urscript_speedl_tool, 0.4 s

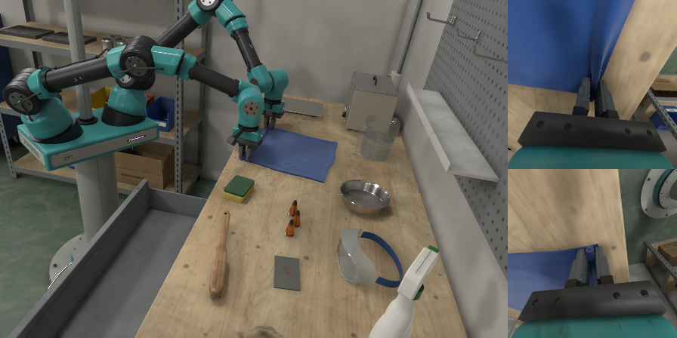R 38 643 1176, 0 100 1, -94 0 33, 14. L 131 643 1441, 1 100 0, -95 1 33, 12. Camera 1559, 5 51 86, 99 -10 0

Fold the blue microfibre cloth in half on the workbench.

speedl(in_tool([-0.001, -0.003, 0.001, 0.00, -0.01, 0.00]), a=5) # right
rq_move(243) # right
speedl(in_tool([0.000, -0.003, 0.000, 0.01, 0.00, 0.00]), a=5) # left
rq_move(239) # left
